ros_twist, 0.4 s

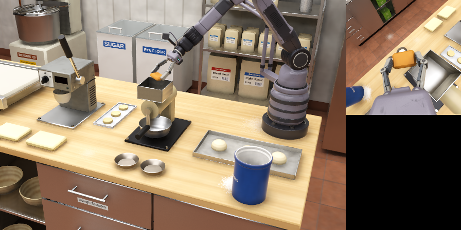R 586 -59 1220, 77 15 -62, 21 -98 2, 55. Camera 1126 1331 1801, -36 -82 -45, -92 39 2

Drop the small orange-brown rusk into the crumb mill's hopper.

twist: {linear: {x: -0.021, y: -0.173, z: -0.079}, angular: {x: 0.05, y: 0.23, z: -0.38}}
gripper: {position: 0.046}
